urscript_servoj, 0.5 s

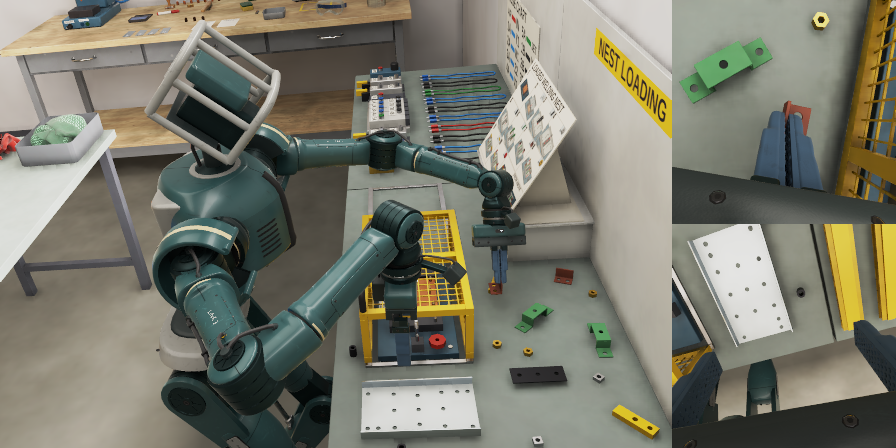R joints 101 64 -77 110 -77 110 -131, 400 -301 264, 0 0 -100, 0 -100 0, 110. L joints 79 25 -83 62 103 -71 -55, 593 87 80, 2 -47 -88, -100 -6 0, 2. Torso joints 379. Base. Camera 457 -1114 986, -15 84 -52, 99 11 -11
servoj([1.7586, 1.1171, -1.3397, 1.9169, -1.3474, 1.9148, -2.2927]) # right
rq_move(0) # right
servoj([1.3799, 0.4420, -1.4467, 1.0749, 1.7954, -1.2313, -0.9601]) # left
rq_move(250) # left
set_torso([0.379])
set_base([0.000, 0.000, 0.0000])

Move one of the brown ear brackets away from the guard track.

servoj([1.3519, 0.4316, -1.4478, 1.0558, 1.7843, -1.2101, -0.9785]) # left
rq_move(255) # left
set_base([0.000, 0.000, -0.0001])
